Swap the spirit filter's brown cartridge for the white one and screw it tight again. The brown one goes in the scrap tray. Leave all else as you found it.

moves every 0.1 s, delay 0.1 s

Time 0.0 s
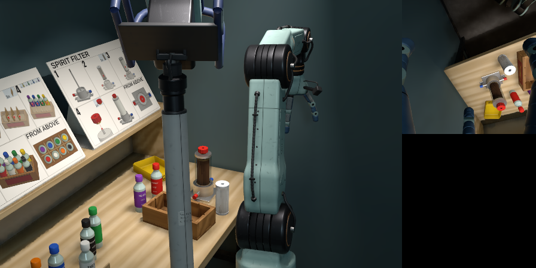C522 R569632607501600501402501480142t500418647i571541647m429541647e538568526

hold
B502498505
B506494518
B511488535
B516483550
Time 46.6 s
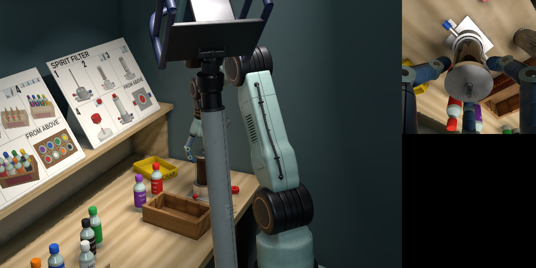C522 R501677636500600500484500401053t500466646i529517646m470518646e530578563

Rm522487491
R500499500
R500492500
R500482500
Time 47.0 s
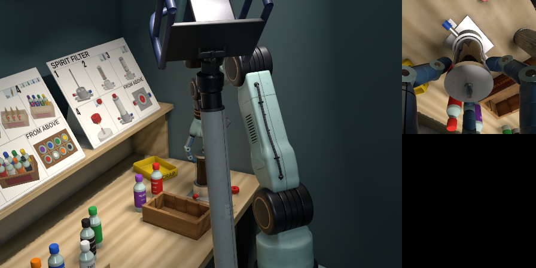C522 R501676636500600500484500401051t500466646i529516646m470518646e530577562

R500469500
R500458500
R500451500
R500449501
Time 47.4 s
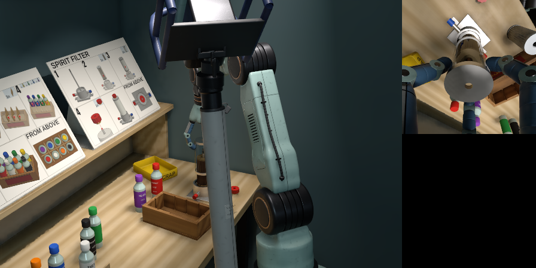C522 R501659636500600501484501401051t500466646i529516646m470518646e532574558

R500453501
R500459501
R503471503
R508483507499502500500
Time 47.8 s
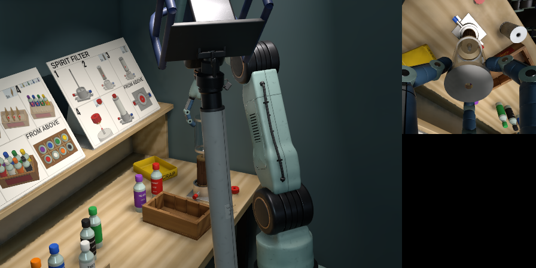C522 R502641636500600501483501401051t500466646i529516646m470518646e533573556

R517492516499504500500
R527499525500506500500
R534508530500507500500
R535518530500508500500
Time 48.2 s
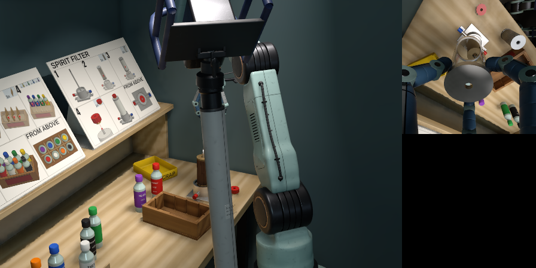C522 R512641646500600500475500403051t500466646i529516646m470518646e535576563

R531529527500508499500
R525538522501508499500
R518545516501508500500
R513547510501508500500i481490493m520486492
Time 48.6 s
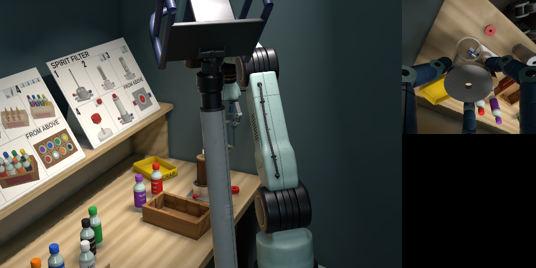C522 R524656656500600500464499407051t500466646i529516646m470518646e537581571

R508549506500508499500
R504545503500507499500
R502533501501505500500
R501522500501504500500
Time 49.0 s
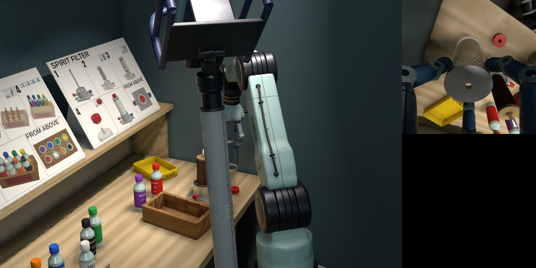C522 R526676658500600499454500411051t500466646i528517646m470517646e537585577

R500510500
hold
hold
hold
R500505500
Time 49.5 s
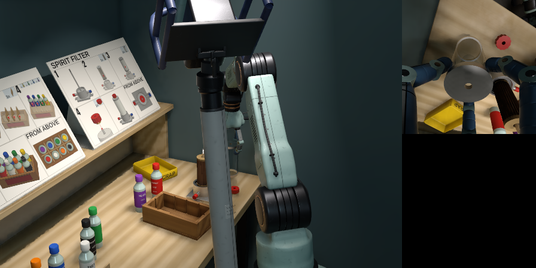C522 R526678658500600500453500412051t500466646i528517646m470517646e537586577

R500512500
R500516500
R500516500
R500513499
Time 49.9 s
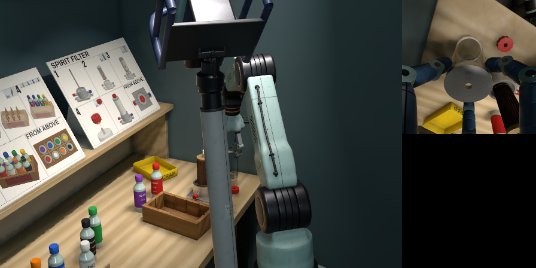C522 R526684658500600500453500412051t500466646i528517646m470517646e536587579

R500510499i482488493
R500505500
hold
hold
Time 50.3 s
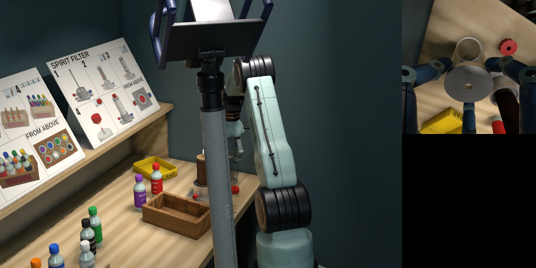C522 R526687658500600500453500412051t500466646i528516646m470517646e536588580

R500500500
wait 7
Rt500516495i483489493m520486492
R500501500t500508498i491495497m510493497
R500501500500501500500t500499500i500500501m500500501
Rt500498500i502501500m498501500
R500500501t500496500i503502500m496502500
R500494501t500490500i509505499m491504499
